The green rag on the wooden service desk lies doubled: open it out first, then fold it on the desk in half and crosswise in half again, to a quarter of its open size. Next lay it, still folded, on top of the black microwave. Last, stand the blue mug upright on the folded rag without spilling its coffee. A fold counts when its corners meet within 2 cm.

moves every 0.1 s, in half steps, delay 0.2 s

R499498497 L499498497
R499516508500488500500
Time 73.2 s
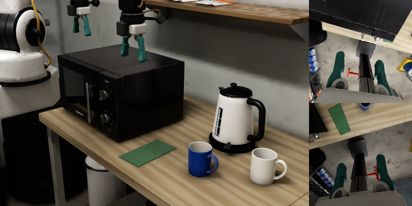C521 R484570516500600500564500423072e433473475 L432570608500600500564500423072e387480555

R501542526500470500500
R502570546500450500500
R502588561501434498500
R502600567501426498500
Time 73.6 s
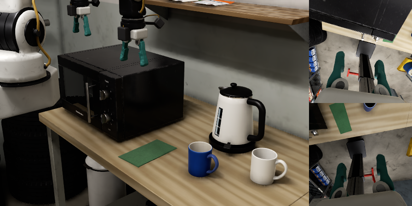C521 R485577521499600499577500436072e437476483 L432569608500600500564500423072e387480555

R502604567503424499500
R502604567503422499500
R502604567503422499500
R502606569503422499500
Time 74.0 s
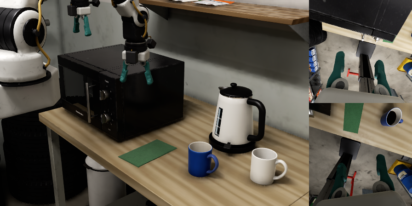C521 R486598535500600499598500482072e447488498 L432570608500600500564500423072e387480555

R503606572503422499500
R503604570503422499500
R502602569503424499500
R503588559503434499500
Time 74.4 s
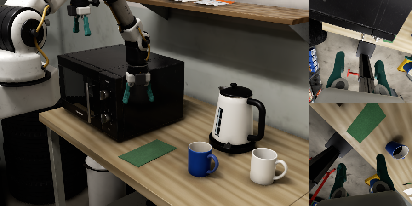C521 R486620549500600499594501535072e456507510 L432570608500600500564500423072e387479555

R501572548503446499500
R500546528503464499500
R499520513
hold
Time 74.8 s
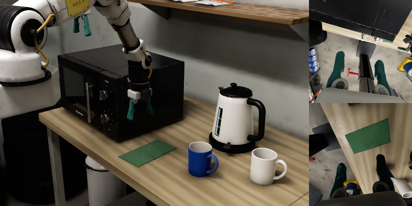C521 R487635559499600499574501567072e460523515 L432570608500600500564500423072e387479555

hold
hold
hold
hold
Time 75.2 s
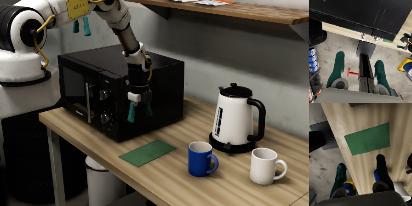C521 R487635560500600500573500569072e460524515 L432570608500600500564500423072e387479555

hold
R500496496
hold
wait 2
R499500497 L499500497
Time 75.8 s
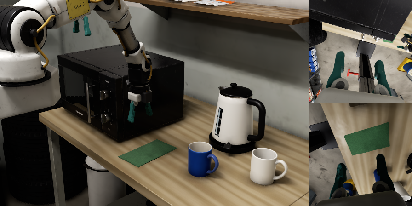C521 R487635559500600500573500569072e460524515 L432570608500600500564500423072e387479555

R499508497e497512503 L499508497e501512503
R499522497e497526503 L499522497e501526503
R499538497e499542502 L499538497e503540503
R499552497e502554501 L499550497e505548504
R499556497e502558501 L499556497e505550504
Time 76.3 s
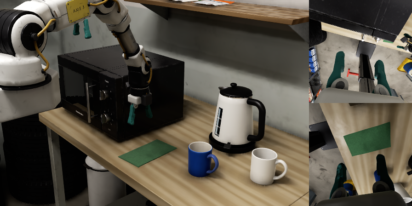C521 R487640559500600500573500569072e460528515 L432574608500600500564500423072e387484555

R499548497e502552501 L499548497e503548503
R499540497e500546500 L500540496e502546501
R499542497e500548500 L500542496e502546501
R499542497e500546500 L500542496e501546503
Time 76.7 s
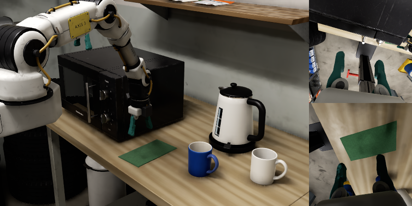C521 R487650559500600500573500569072e460538515 L432585608500600500564500423072e388493556

R499542497e502546501 L499540497e501546503
R499536497e501542498 L499536497e500544500
R499526497e501532498 L499524497e499540497
L499510497
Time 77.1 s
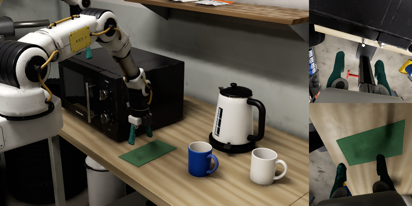C521 R487659559500600500573500569072e460547515 L432593608500600500564500423072e388502556

hold
hold
hold
hold
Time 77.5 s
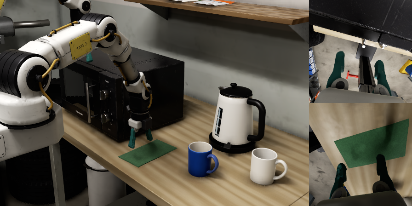C521 R487660559500600500573500569072e460549515 L432594608500600500564500423072e387504555

R501518498
R500536500
R500542500
R500530500
R499516497
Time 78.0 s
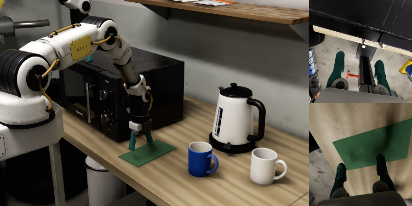C521 R487665560500600500573500569072e460554516 L432594608500600500564500423072e387504555

R499506497503498499500
R499500497
hold
hold
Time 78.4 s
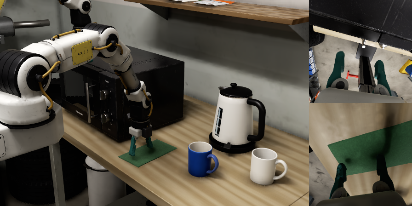C521 R487668560500600500572500569072e460556516 L432594608500600500564500423072e387504555

R499500497
R499504497
R499508497
R499510497
R499510497
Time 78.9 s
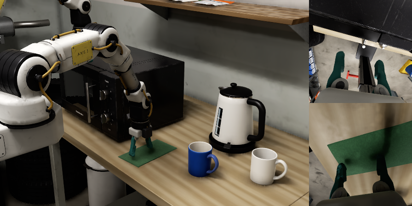C521 R487669560500600500572500569072e460557516 L432595608500600500564500423072e387504555

R499510497500502500500
R499510497
R499510497
R501510498
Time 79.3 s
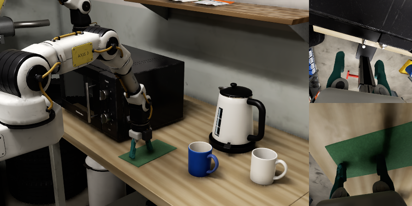C521 R487671559500600500573500569072e460559516 L432594608500600500564500423072e387504555

R499498497
hold
hold
hold
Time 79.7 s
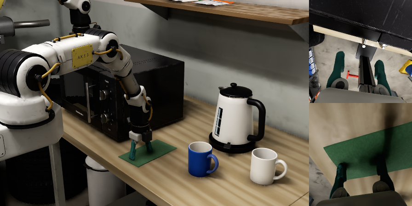C521 R487672559500600500573500569072e461559516 L432594608500600500564500423072e387505555

hold
hold
hold
R501502498
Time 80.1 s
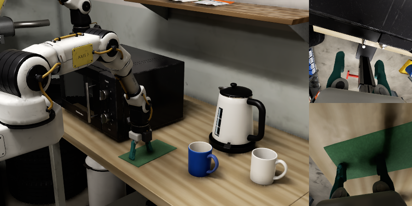C521 R487672559500600500573500569072e461559516 L432594608500600500564500423072e387504555

R498506499500502500500
R494506500500522500500
R485504501500544500500
R480504501500558500500
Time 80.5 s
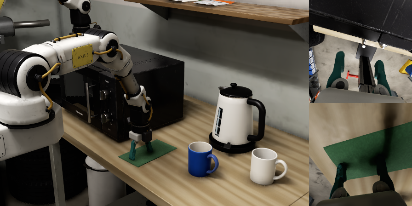C521 R486672560500600500576500565072e460560516 L432594608500600500564500423072e387504555

R478504500501562498500
R477504500501564498500
R476504502503564499500
R478504500502564501500
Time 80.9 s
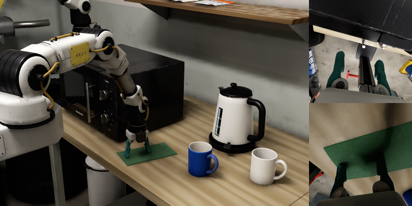C521 R483672560500600500595500530072e456559519 L432595608500600500564500423072e387505555

R478504500500564500500
R478504500500566500500
R478504502501566498500
R478504500501564498500
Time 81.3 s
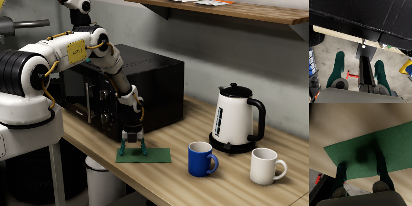C521 R479672561499600500599501486072e452558521 L432595608500600500564500423072e387505555

R478504500500564500500
R478504500500564500500
R478504500498562499500
R481504499498554499500
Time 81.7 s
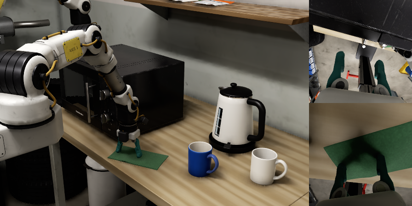C521 R475672562500600501584501445072e447557523 L432594608500600500564500423072e387505555

R485500499500544500500
R491478496500528500500
R501456487500518500500
R515454461500530500500
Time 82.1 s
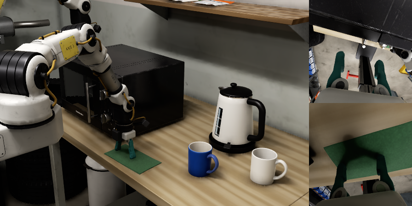C521 R472671562500600500564500423072e444556524 L432595608500600500564500423072e387505555

R526470431500550500500
R533486412500564500500
R536492411500568500500e520476486
R535496413498566499500e523480485
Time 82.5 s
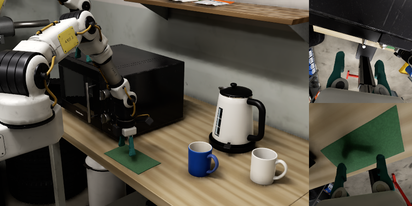C521 R476665551500600501539501408072e446546521 L432594608500600500564500423072e387504555

R532496420498560499500e525484484
R526498437500548500500e525488484
R517498455500534500500
R509498476499518502500
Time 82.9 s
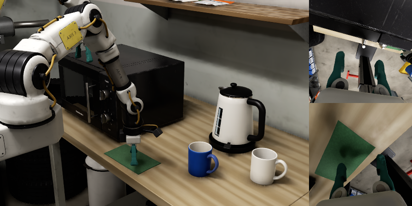C521 R483664536500600500498500400072e451542518 L432595608500600500564500423072e387505555

R502498488
R500498496500500500500
hold
hold
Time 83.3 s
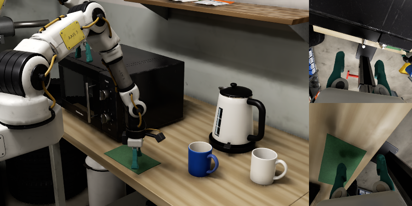C521 R484664533500600500490500400072e452542517 L432594608500600500564500423072e387505555

R505518504500498500500
R510536508500496500500
R508538507
R503526503
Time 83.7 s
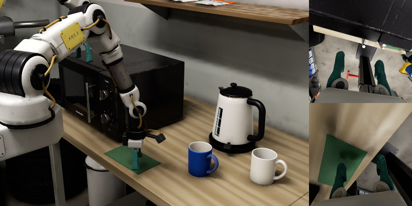C521 R485668534500600500492500400072e453545518 L432594608500600500564500423072e387505555

R501516498
R501512498
R499508497
hold
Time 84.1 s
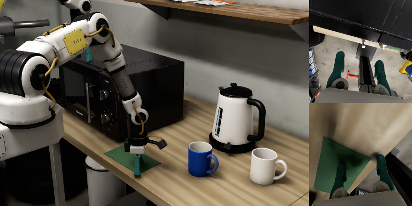C521 R486672535500600500492500400072e454549518 L432594608500600500564500423072e387504555

hold
hold
hold
R499500497498498499490
R499500497498498499479
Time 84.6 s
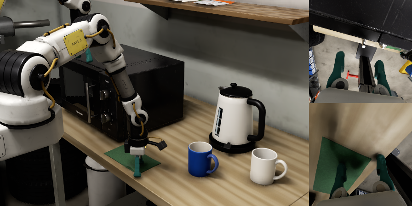C521 R485672535500600501492501400072e455550518 L432595608500600500564500423072e387505555

hold
R501500496500500500469
R500500496
R498502495497500501490
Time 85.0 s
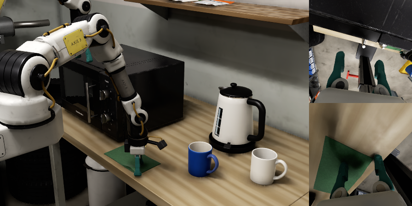C521 R486672535500600501493501400042e455549518 L432594608500600500564500423072e387505555

hold
R500502494498500499490
R500502496498500499490
R498500495498500499490
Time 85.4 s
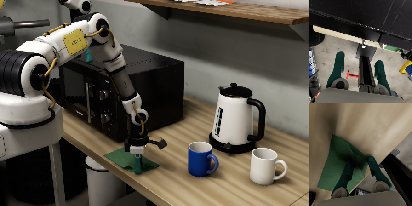C521 R486672535500600500493500400022e454549518 L432595608500600500564500423072e387505555

R500502496500500500490
R501502496500500500494
R499502497500500500494
hold
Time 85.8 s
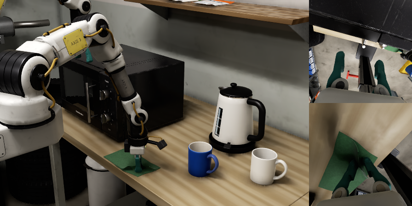C521 R486672535500600500493500400004e454550518 L432595608500600500564500423072e387505555

R496500499500500500495
hold
hold
hold
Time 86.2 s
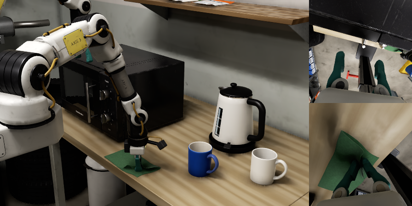C521 R485672535500600500493500400002e454550518 L432594608500600500564500423072e387505555

hold
hold
hold
hold
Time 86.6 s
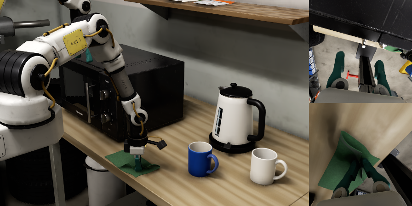C521 R485672535500600500493500400002e454550518 L432595608500600500564500423072e387505555

hold
hold
hold
hold
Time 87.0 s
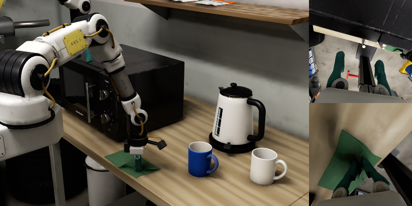C521 R485672535500600500493500400002e454550518 L432595608500600500564500423072e387505555

hold
hold
hold
R506478502
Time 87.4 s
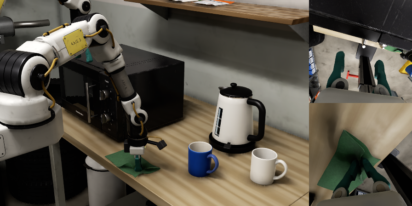C521 R485672535500600500493500400002e454550518 L432594608500600500564500423072e387505555

R512452507
R516438508499502502500
R514444509
R511462506
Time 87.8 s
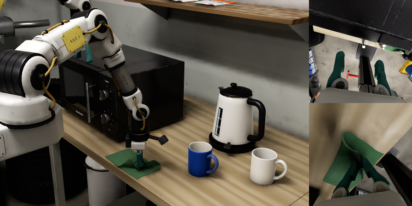C521 R487665536500600500493500400002e453544518 L432595608500600500564500423072e387505555

hold
hold
hold
hold
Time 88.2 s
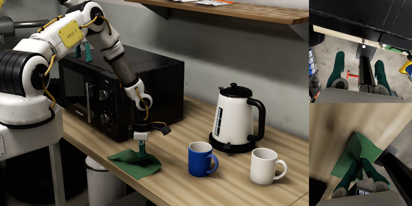C521 R489660537500600500492500400002e452542517 L432595608500600500564500423072e387505555

hold
hold
hold
hold
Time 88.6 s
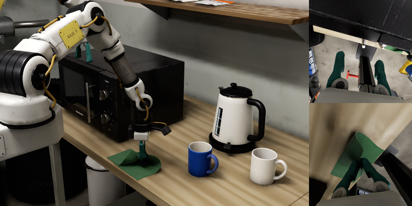C521 R489660537500600499492499400002e452542517 L432594608500600500564500423072e387504555

hold
hold
hold
hold
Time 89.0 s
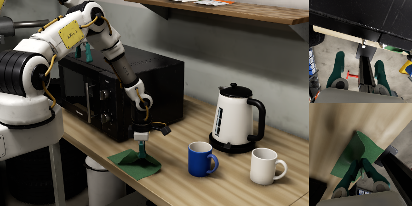C521 R489660537500600500492500400002e452542517 L432595608500600500564500423072e387505555

hold
hold
hold
hold
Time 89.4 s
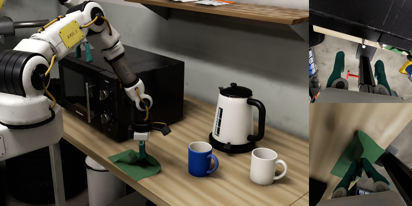C521 R489660537500600500492500400002e452542517 L432594608500600500564500423072e387505555

hold
hold
hold
hold
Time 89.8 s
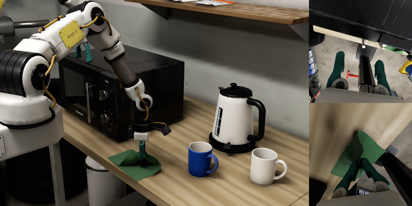C521 R489660537500600500492500400002e452542517 L432595608500600500564500423072e387505555

hold
hold
R499498497
hold
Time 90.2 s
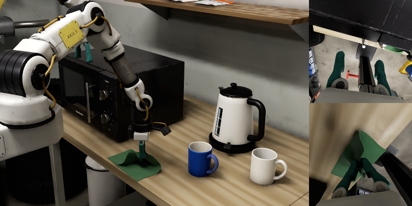C521 R489661537500600500492500400002e452542517 L432595608500600500564500423072e387505555

hold
hold
hold
hold
